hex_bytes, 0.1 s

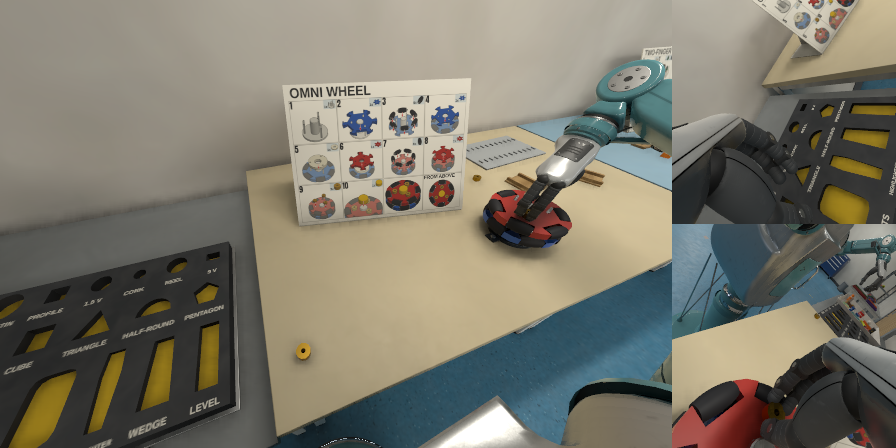R 389 293 339, -3 100 -2, -84 -3 -54, 14, tips 15 32 124, 24 61 125, 6 61 125. L -424 210 -2, 0 100 0, -22 0 -98, 31, tips 15 -24 125, 24 -70 126, 6 -70 125. Base. Head -23 44. Camera 383, 0 70 72, 100 0 0

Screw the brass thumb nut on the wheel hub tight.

8038047FE8067E2A7BFFE800800800800800800800800800800800800800800800ACB800800800800800800800800800800800800800800
